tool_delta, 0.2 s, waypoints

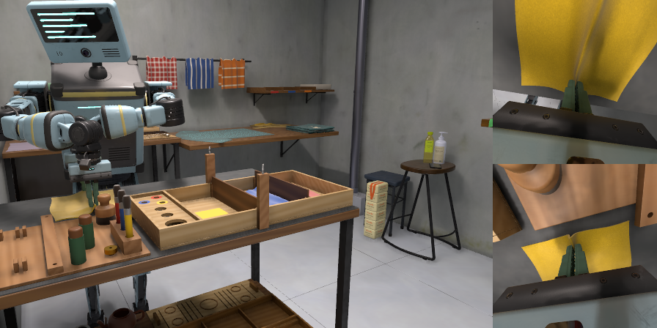R -459 344 1052, 0 100 0, -88 0 -48, 4. L -554 344 1224, 0 100 0, -88 0 -48, 3. Base. Camera 377, 0 21 98, 100 1 0

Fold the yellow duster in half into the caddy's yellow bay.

R501499469500500500496 L500500470500500500498 B500500500
